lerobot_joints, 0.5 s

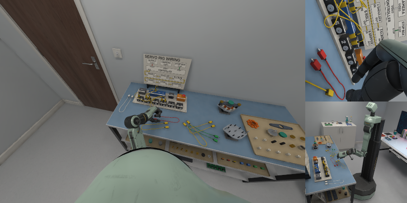R joints -11 -2 127 -53 -90 2, 500 -110 105, -9 -65 -76, 93 -32 17, 7, tips 19 37 149, 21 74 150, 8 52 89, -13 49 80. Torso joints 621. Base. Head -8 50. Camera 107 -10 777, 64 -9 -76, -13 -99 0
{"j1.pos": -11.4, "j2.pos": -2.1, "j3.pos": 126.7, "j4.pos": -52.6, "j5.pos": -90.3, "j6.pos": 2.0, "grip.pos": 6, "thumb_x.pos": 19.3, "thumb_y.pos": 37.3, "thumb_z.pos": 148.6, "index_x.pos": 20.9, "index_y.pos": 74.4, "index_z.pos": 150.0, "middle_x.pos": 8.3, "middle_y.pos": 52.4, "middle_z.pos": 89.0, "ring_x.pos": -13.1, "ring_y.pos": 48.6, "ring_z.pos": 79.5, "t1.pos": 621.3, "forward.pos": 0.0, "left.pos": 0.0, "turn_left.pos": 0.0, "pan.pos": -7.6, "tilt.pos": 49.8}

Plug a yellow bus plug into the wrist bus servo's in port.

{"j1.pos": -7.8, "j2.pos": -9.1, "j3.pos": 129.3, "j4.pos": -49.2, "j5.pos": -84.1, "j6.pos": -9.8, "grip.pos": 6, "thumb_x.pos": 19.3, "thumb_y.pos": 36.8, "thumb_z.pos": 149.4, "index_x.pos": 20.3, "index_y.pos": 75.1, "index_z.pos": 150.3, "middle_x.pos": 8.3, "middle_y.pos": 52.4, "middle_z.pos": 89.1, "ring_x.pos": -13.2, "ring_y.pos": 49.0, "ring_z.pos": 78.9, "t1.pos": 621.3, "forward.pos": 0.0, "left.pos": 0.0, "turn_left.pos": 0.0, "pan.pos": -7.5, "tilt.pos": 49.8}
